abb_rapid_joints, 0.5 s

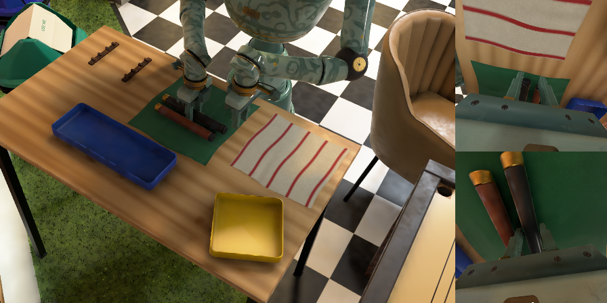R joints 27 -6 -40 70 47 -111 -14, 405 7 17, 1 0 -100, -100 0 -1, 34. L joints 33 24 -47 97 82 -126 1, 406 169 91, 0 -1 -100, 100 0 0, 32. Torso joints 431. Base. Camera 1307 656 1127, -57 -33 -75, -57 82 7
T_ROB_R: MoveAbsJ [27.2,-6.2,-40.4,69.7,47.2,-110.9,-14.3], vmax, fine, tool0;
T_ROB_R: g_MoveTo 34.1;
T_ROB_L: MoveAbsJ [33.0,24.2,-46.8,97.4,82.2,-125.6,0.5], vmax, fine, tool0;
T_ROB_L: g_MoveTo 32.1;
Set_torso [431.4];
Set_base [0.0,0.0,0.0];

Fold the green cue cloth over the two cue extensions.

T_ROB_R: MoveAbsJ [27.1,-6.9,-35.9,76.4,51.4,-122.5,-10.9], vmax, fine, tool0;
T_ROB_L: MoveAbsJ [39.3,15.5,-47.5,80.6,75.9,-119.0,-8.4], vmax, fine, tool0;
